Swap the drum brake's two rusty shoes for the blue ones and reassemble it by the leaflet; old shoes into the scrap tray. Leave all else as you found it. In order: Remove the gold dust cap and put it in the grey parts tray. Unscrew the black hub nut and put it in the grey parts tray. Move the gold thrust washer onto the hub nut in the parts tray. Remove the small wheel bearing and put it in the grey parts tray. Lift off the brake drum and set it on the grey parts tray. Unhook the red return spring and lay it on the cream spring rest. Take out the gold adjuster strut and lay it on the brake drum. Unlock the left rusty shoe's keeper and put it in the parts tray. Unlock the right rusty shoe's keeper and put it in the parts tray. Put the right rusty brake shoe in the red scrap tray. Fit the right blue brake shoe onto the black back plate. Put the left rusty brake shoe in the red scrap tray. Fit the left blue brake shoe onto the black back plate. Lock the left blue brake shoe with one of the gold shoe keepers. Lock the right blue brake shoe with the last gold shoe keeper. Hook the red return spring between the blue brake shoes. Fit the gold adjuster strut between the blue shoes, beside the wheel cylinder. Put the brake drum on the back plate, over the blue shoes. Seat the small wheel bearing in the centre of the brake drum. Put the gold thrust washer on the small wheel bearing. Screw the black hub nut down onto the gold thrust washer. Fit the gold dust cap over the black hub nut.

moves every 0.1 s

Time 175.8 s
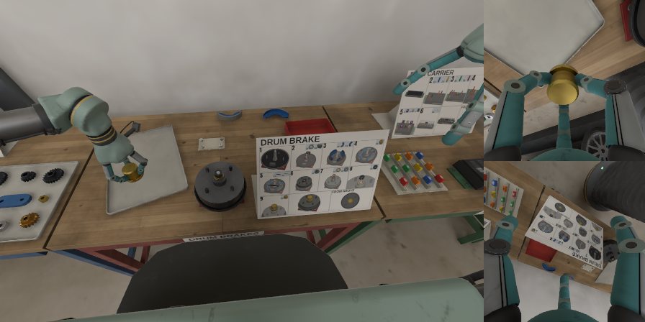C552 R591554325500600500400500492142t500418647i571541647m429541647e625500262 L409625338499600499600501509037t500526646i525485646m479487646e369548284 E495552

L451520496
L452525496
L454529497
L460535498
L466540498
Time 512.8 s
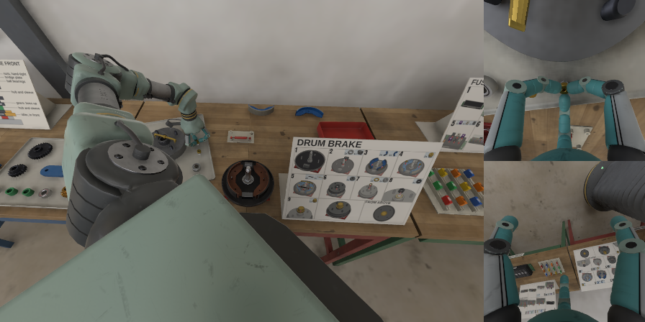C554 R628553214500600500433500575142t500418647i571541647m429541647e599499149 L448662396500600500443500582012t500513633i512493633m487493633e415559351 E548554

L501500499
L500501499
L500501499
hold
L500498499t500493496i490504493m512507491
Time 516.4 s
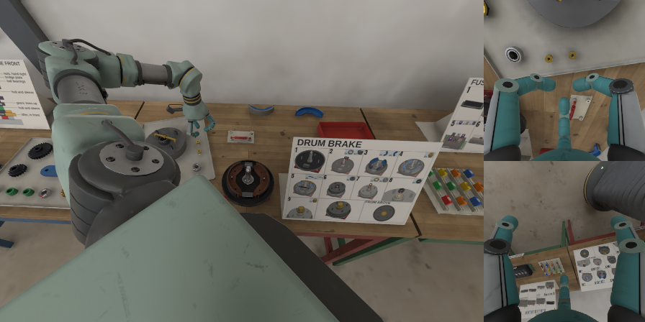C554 R628553214500600500433500575142t500418647i571541647m429541647e599499149 L457640392500600501443500582029t500522632i520489633m481489633e409552348 E548554

L531471484
L523479487
L513488492
hold
hold
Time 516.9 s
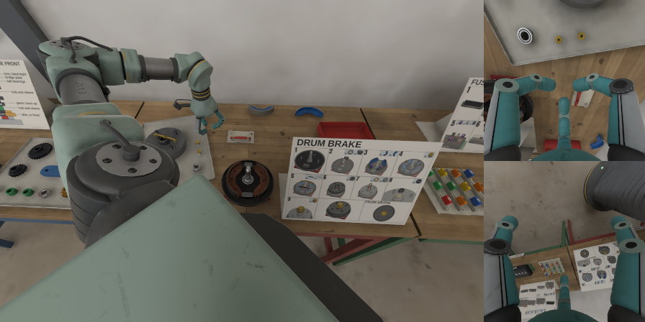C554 R628553214500600500433500575142t500418647i571541647m429541647e599499149 L465633388500600500443500582029t500522632i520489633m481489633e410552349 E548554

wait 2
Lt500500501
Lt500507506i506497505m494497505
Lt500521513i521488514m478488514
Lt500542515i537479515m463479515
Lt500549508i543475508m457475508
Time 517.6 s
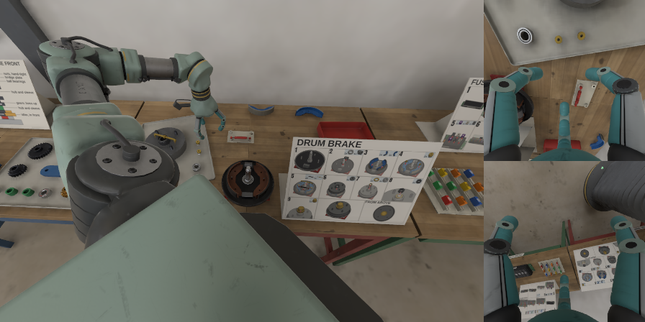C554 R628553214500600500433500575142t500418647i571541647m429541647e599499149 L465633388500600500443500582092t500554649i547473649m453473649e410552349 E548554

Lt500536501i532481500m469481500
Lt500519497
hold
Lm498499499
L501498498t500495500i497502499m502502499
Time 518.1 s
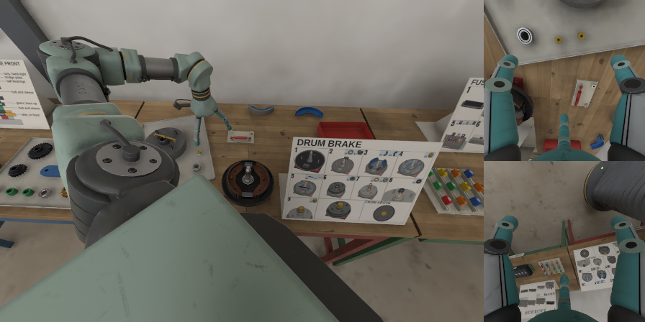C554 R628553214500600500433500575142t500418647i571541647m429541647e599499149 L465633388500600500443500582142t500582647i571459647m430459647e410552349 E548554

L508496493500501499500t500485500i490506500m510506500
L517494487500502498500t500487500m510506500
L529491480501503497500t500491499i491505499m509506499
L538490475501504497500t500495499i491505499m509505499
L543488471500504497500t500496500i491505500m510506500
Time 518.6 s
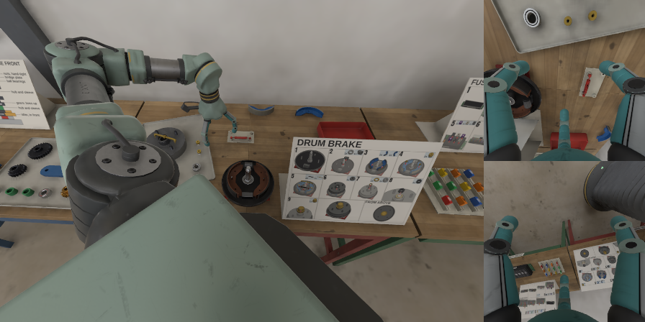C554 R628553214500600500433500575142t500418647i571541647m429541647e599499149 L476630381503600501447501585112t500565646i555468647m445468646e412552350 E548554

L544487469500504497500t500495500i490506500m511506500
L544486469500503497500t500494500i489506500m511506500
L544487470500503497500t500493500i490506500m510506500
L544488470500503497500t500492500i490506500m510506500
L544490468499504497500t500492500i490506500m510506500e532508516
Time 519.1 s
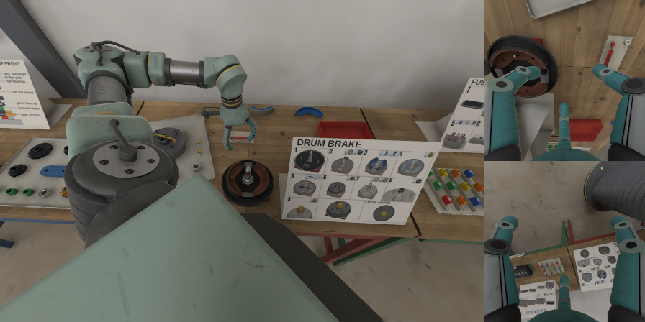C554 R628553214500600500433500575142t500418647i571541647m429541647e599499149 L496625368508600501451503587082t500555646i541476647m461477647e421557355 E548554

L543492465499504497500t500491500i490506500m510506500
L541495463500503497500t500491500i490506500m510506500
L537498460500503497500t500488500i489506500m510506500
L534500459500503497500t500488500i489506500m510505500
L531504458t500488500i495503500m504502500
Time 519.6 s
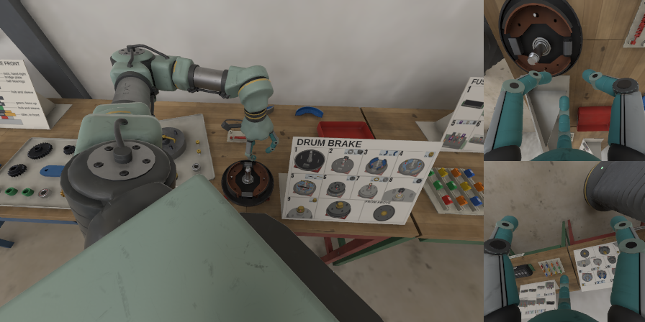C554 R628553214500600500433500575142t500418647i571541647m429541647e599498149 L513624351512599500456505589048t500538647i525485647m475485647e435561361 E548554

L529510459t500488500i496503500m504502500
L521522466t500497500
L511533475t500497499i492505498m508505498
L504535486t500497500i499500500m501501500
L500529493t500496499i496502498m504502498
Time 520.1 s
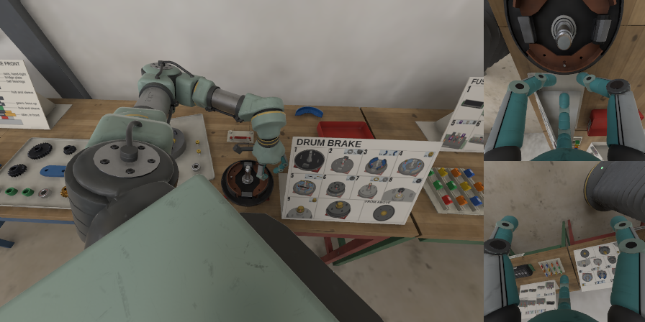C554 R628553214500600500433500575142t500418647i571541647m429541647e598498149 L520635339512599499456506590034t500529646i520488646m480489646e447570363 E548554

L500517498t500490498i490505496m509505496
Lt500500501i501500500m499499500
L499501500t500496499i496502499m503502499
L499499500t500502502i507496503m493496503
Lt500501501
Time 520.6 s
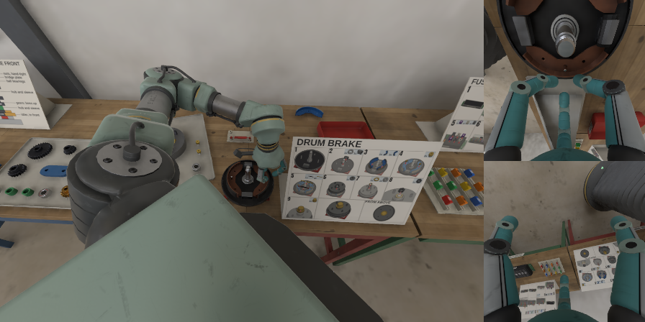C554 R628553214500600500433500575142t500418647i571541647m429541647e598498149 L520639339512599499456506590029t500525646i518489646m481489645e447572362 E548554

Lt500502501
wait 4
L499499500
hold
hold
L498503500
L497507500
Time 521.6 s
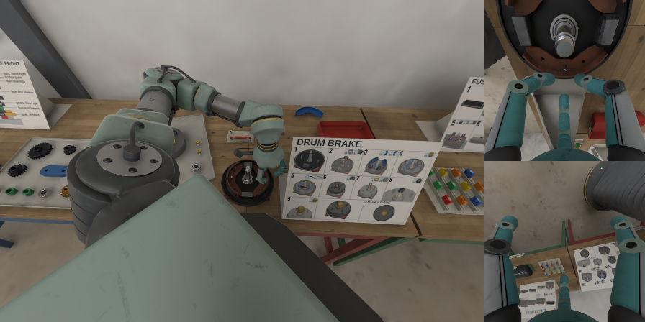C554 R628553214500600500433500575142t500418647i571541647m429541647e598498149 L520639339512599499456506590035t500526647i522487647m478487647e447572362 E548554

L496510501
L497510501
hold
hold
L499500499
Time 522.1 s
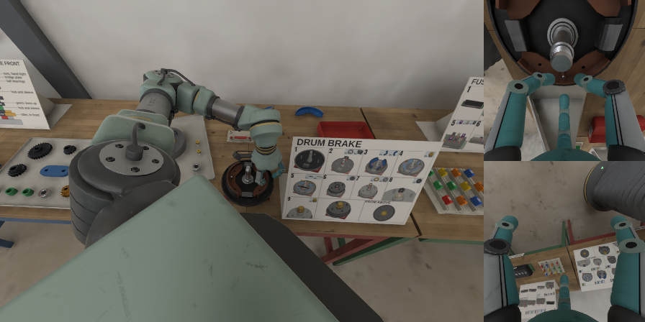C554 R628553214500600500433500575142t500418647i571541647m429541647e598498149 L520643340512599500456506590035t500526647i522487647m478487647e446574361 E548554

hold
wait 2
L499501499
L499502499
L499504499
L499505500
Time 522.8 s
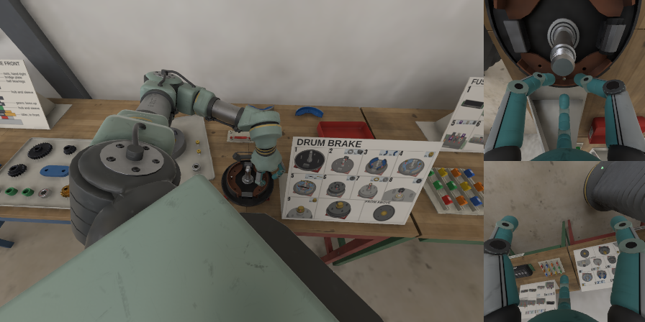C554 R628553214500600500433500575142t500418647i571541647m429541647e598498149 L519644340512599499456506590035t500526647i522487647m478487647e446575361 E548554

L499505500
L499505500
L499504499
L499504499
hold
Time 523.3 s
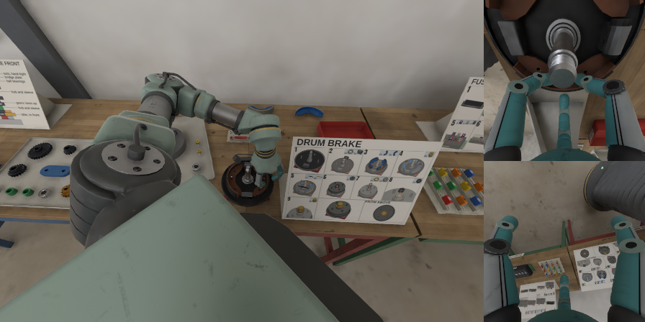C554 R628553214500600500433500575142t500418647i571541647m429541647e598498149 L519647340512599499456506590035t500526647i522487647m478487647e446576361 E548554

hold
hold
L500499500t500496500i496502500m504502500
Lt500488500i489506500m510506500
L500499499t500488500i489506500m511506500
L500499499t500495499i497502499m503502499
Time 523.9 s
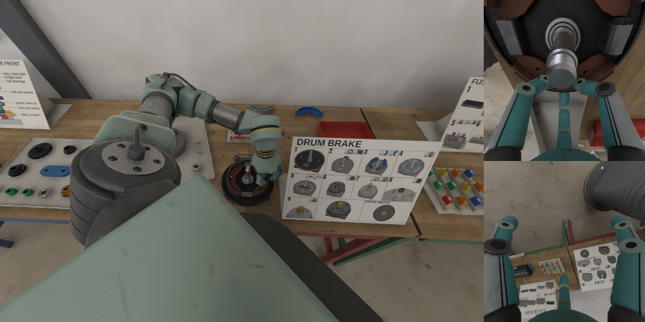C554 R628553214500600500433500575142t500418647i571541647m429541647e598498149 L520647340512599499456506590015t500515647i513492647m486492647e446576361 E548554

Lt500493497i490506495m510506495
Lt500486492i482511487m519511487
Li481511488m520512488
Lt500489494m520512487
Lt500489493i484508488m523513484
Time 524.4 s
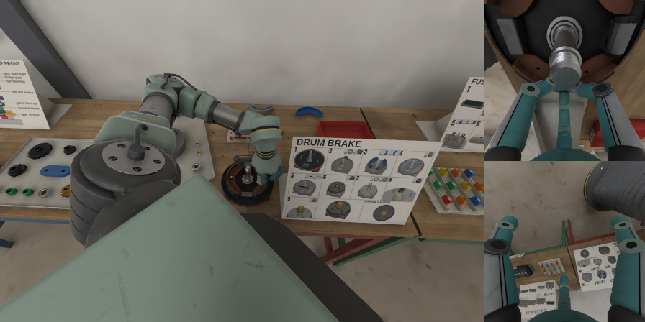C554 R628553214500600500433500575142t500418647i571541647m429541647e598498149 L520647339512599499456506590003t500508643i506499642m488493646e447576361 E548554

Lt500487492i482509486m525515481
Lt500485490i479510483m528516478
Lt500485490i479510483m529517477
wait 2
Lt500491494i485506489m523514483
Lt500496497i491503494m517510489
Lt500499499i495501497m513508492
Lt500501500i497499499m511506494
Lt500502501i499498500m508505496
Lt500503502i500497501m507504497
Lt500503502i501497501m506503497
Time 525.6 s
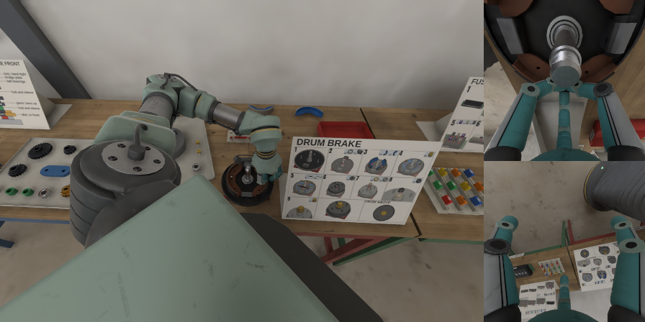C554 R628553214500600500433500575142t500418647i571541647m429541647e598498149 L520647339512599499456506590004t500509643i506499642m487492646e447576361 E548554

Lt500503502i502497502m505503498
Lt500503501i502497501
Li502497502m504503498
hold
L498500500t500501501i502498502
L499501500i502498501m503503498
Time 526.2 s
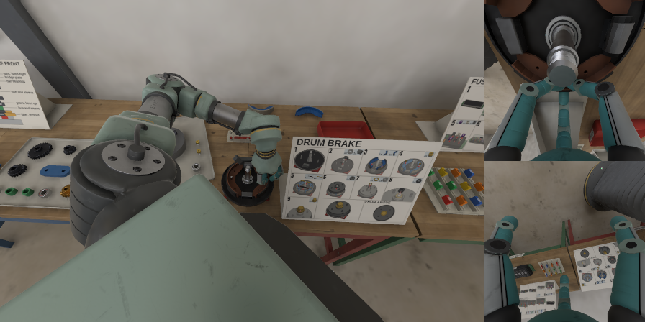C554 R628553214500600500433500575142t500418647i571541647m429541647e598498149 L520647340512599500456506590009t500513645i508497644m487491646e446576361 E548554

L499502500
hold
hold
L499501500
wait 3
Lt500494497i492504496m512508494
Lt500484490i480511486m524515483
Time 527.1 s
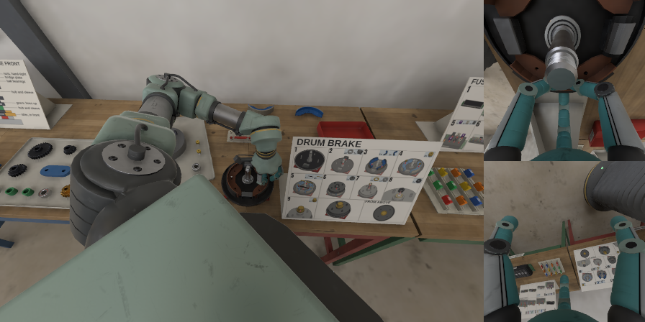C554 R628553214500600500433500575142t500418647i571541647m429541647e598498150 L520647340512599500456506590008t500512645i508496644m487492646e447577361 E548554

Lt500475483i471516474m534520471
Li472515474m534519470
Lm535520470
Li474513476
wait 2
L499498501
L499496500
L498494500
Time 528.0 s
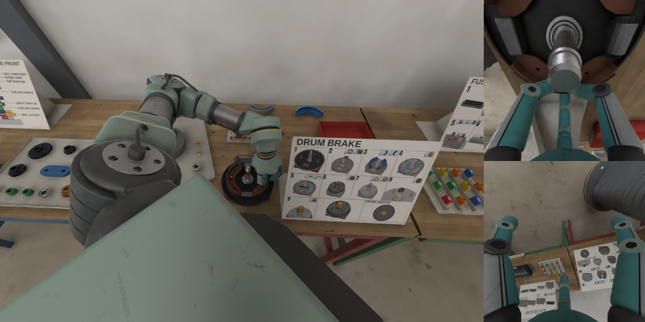C554 R628553214500600500433500575142t500418647i571541647m429541647e598498150 L520648340512599499456506589000t500506642i505500642m488493645e447577361 E548554

L498492500
L498491501
L499489501
L499489501
L499489501
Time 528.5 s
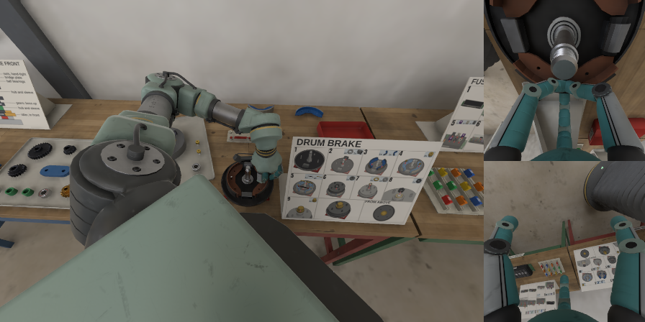C554 R628553213500600500433500575142t500418647i571541647m429541647e598498149 L520645340512599499456506589000t500506642i504500641m488493645e446576361 E548554

L499491500
L499492500
L499494500
hold
L499497501
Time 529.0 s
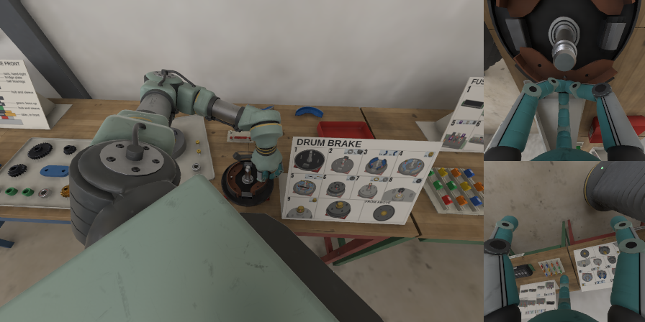C554 R628553214500600500433500575142t500418647i571541647m429541647e598498149 L520643339512599499456506590000t500506642i504501641m489492645e446575361 E548554

hold
hold
L499496501
L499493501
L499492501
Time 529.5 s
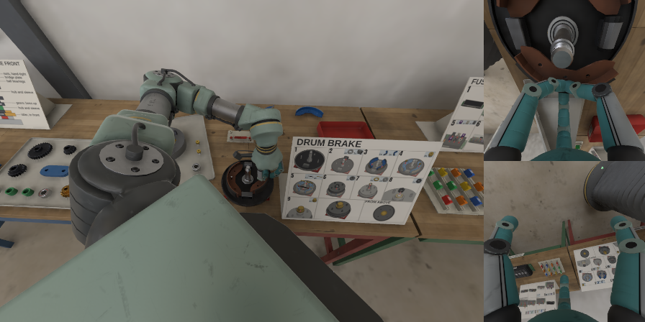C554 R628553214500600500433500575142t500418647i571541647m429541647e598498149 L520642340512599499456506590000t500506642i504501641m489492645e446574361 E548554

L499492499t500483488i476510479m531519473
L499491500t500482487m532520472
L499489502t500481486i474511476m533521470e501491502
L499487503t500485490i479508483m527519477
L498487503t500488493i482506487m523516482
